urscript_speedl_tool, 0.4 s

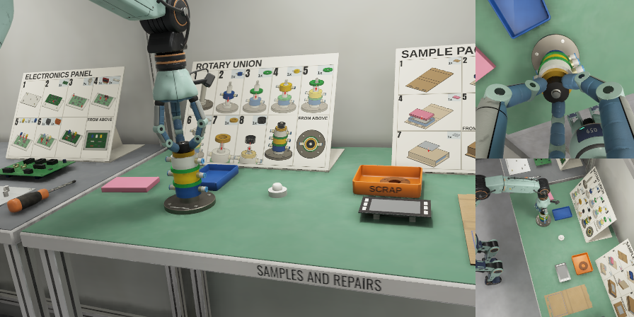R -135 217 879, 0 100 0, 22 0 -98, 24, tips 0 -19 146, 21 6 146, -14 14 146. Camera 352, -3 28 96, 100 9 0

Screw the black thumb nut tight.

speedl(in_tool([0.000, -0.001, 0.000, 0.00, 0.00, 0.00]), a=5)
rq_move(179)
set_thumb([-0.003, -0.061, 0.015])
set_index([0.074, 0.036, 0.024])
set_middle([-0.073, 0.048, 0.029])
